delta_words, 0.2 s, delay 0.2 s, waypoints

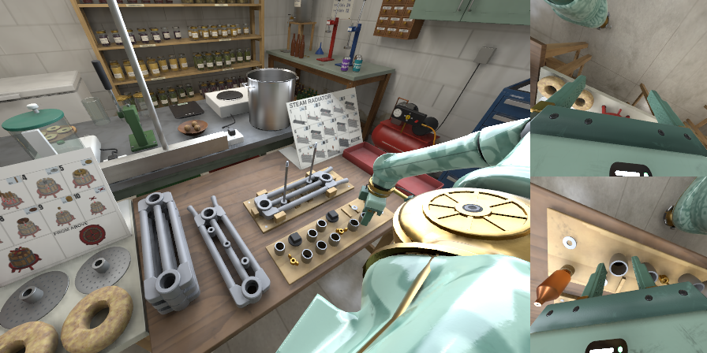R 342 554 444, -1 100 0, -44 0 -90, 46. L -435 289 -220, 1 100 0, -69 1 -73, 110. Base. Head -46 40. Camera 579, 0 65 76, 100 0 0

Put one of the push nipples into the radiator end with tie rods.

R up 2 tipaway 0 close 46 L up 1 tipaway 0 B500500500 E501501
